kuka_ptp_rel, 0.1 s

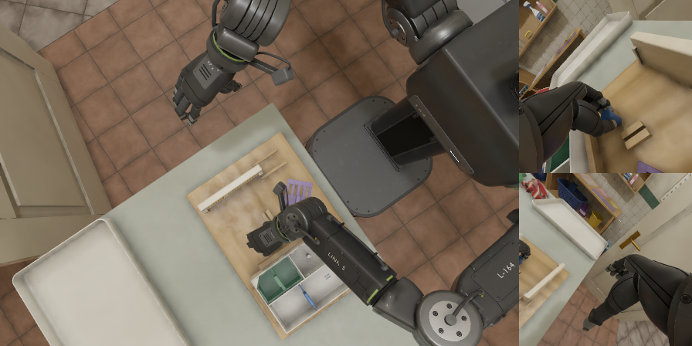R joints -10 127 31 112 106 -61 42, 479 -281 356, 0 0 -100, 100 0 0, 81, tips 13 -10 103, 18 89 104, 3 90 105, -11 90 102, -24 88 86. L joints 98 9 -117 93 56 -63 99, 547 -38 53, 0 0 -100, -100 1 0, 12, tips 13 -27 104, 20 -51 105, 5 -52 105, -9 -35 48, -18 -34 43. Torso joints 685. Base. Camera 517 -92 963, -6 -7 -100, -82 57 0

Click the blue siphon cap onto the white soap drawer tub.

L: PTP_REL {A1 1.24, A2 0.33, A3 0.12, A4 0.64, A5 1.13, A6 -0.12, A7 -0.34}
L: GRIP(0.0)
